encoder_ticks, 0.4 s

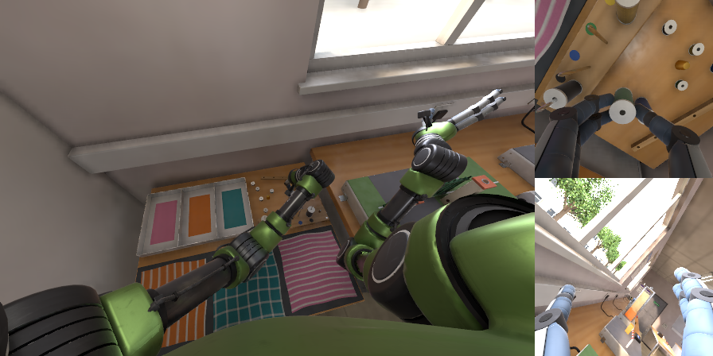R joints 48 13 136 15 -71 30, 463 -636 487, 49 -79 36, -68 -10 72, 126, tips 0 -75 146, 12 74 147, -12 74 147. L joints -54 33 75 -42 -104 -101, 476 -205 88, 1 0 -100, 80 60 0, 22, tips 0 20 145, 12 -21 147, -12 -18 146. Torso joints 599. Base. Head -10 55. Camera 104 -16 791, 56 -10 -82, -17 -98 0
2590,2201,3599,2214,1236,2384,126,0,-75,146,12,74,147,-12,74,147,1431,2425,2896,1573,869,902,22,0,20,145,12,-21,147,-12,-18,146,599,0,0,2048,1934,2674

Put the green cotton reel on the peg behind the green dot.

2590,2201,3599,2214,1236,2384,126,0,-75,146,12,74,147,-12,74,147,1432,2428,2973,1577,860,783,7,0,12,142,12,-12,144,-12,-12,144,599,0,0,2048,1935,2674
